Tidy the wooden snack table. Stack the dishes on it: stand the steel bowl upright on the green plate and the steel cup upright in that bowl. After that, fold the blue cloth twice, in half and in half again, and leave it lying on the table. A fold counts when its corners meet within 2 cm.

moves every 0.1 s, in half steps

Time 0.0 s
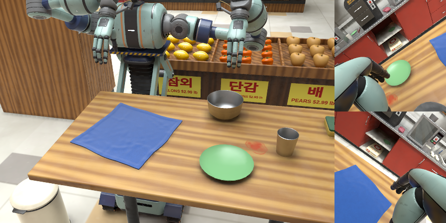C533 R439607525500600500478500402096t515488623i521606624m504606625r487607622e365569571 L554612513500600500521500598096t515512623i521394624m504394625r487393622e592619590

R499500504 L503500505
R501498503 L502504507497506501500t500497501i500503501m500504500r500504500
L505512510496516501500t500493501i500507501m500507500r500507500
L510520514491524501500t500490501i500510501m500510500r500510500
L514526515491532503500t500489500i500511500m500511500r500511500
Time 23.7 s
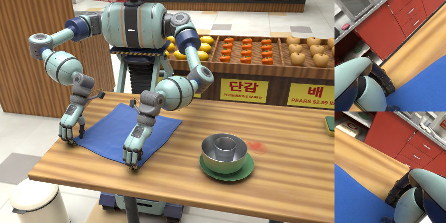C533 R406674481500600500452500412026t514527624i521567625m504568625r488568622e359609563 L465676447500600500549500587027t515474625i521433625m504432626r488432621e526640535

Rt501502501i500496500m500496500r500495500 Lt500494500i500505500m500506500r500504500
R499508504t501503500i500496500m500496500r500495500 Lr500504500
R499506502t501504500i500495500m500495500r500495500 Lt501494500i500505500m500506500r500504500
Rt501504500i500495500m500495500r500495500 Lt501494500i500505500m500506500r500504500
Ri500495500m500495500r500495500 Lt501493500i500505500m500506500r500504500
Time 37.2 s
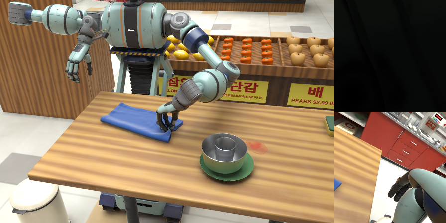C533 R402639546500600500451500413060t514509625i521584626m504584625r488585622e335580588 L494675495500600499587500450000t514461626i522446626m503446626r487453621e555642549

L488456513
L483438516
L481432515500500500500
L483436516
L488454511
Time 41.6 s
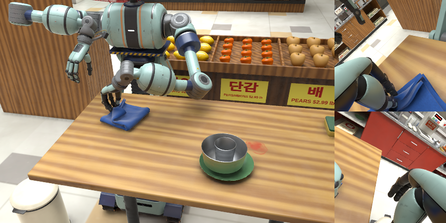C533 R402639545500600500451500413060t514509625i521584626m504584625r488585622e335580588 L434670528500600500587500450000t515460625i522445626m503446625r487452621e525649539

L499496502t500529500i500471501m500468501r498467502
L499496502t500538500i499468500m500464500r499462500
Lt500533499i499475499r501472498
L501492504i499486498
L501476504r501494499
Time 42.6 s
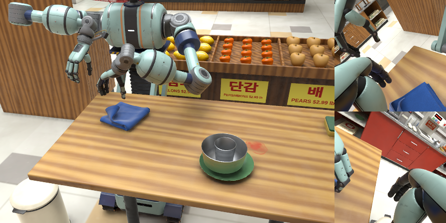C533 R402639545500600500451500413060t514509625i521584626m504584625r488585622e335580588 L438651526500600500587500450075t515499624i521408626m504408626r488408621e524641535

L563432467
L570438463
L568446465
L563450467499502497500
L550460474
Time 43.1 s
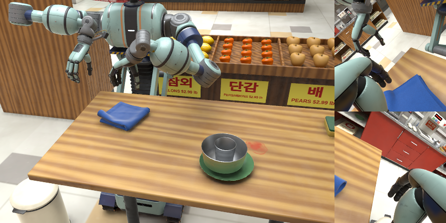C533 R402639545500600500451500413060t514509625i521584626m504584625r488585622e335580588 L454636516500600500586500450075t515499624i521408626m504408626r488408621e532632534

L537470482e514468496
L519484491
L509492499
hold
hold
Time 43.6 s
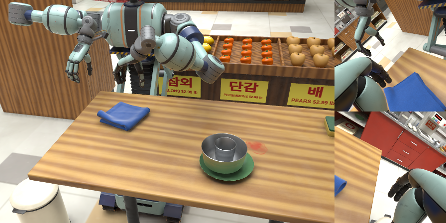C533 R402639545500600500451500413060t514509625i521584626m504584625r488585622e335580588 L458633514500600500586500450075t515499624i521408626m504408626r488408621e536628534

hold
hold
hold
hold
hold
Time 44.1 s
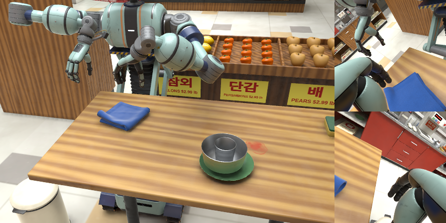C533 R402639545500600500451500413060t514509625i521584626m504584625r488585622e335580588 L458633514500600500586500450075t515499624i521408626m504408626r488408621e536628534

done
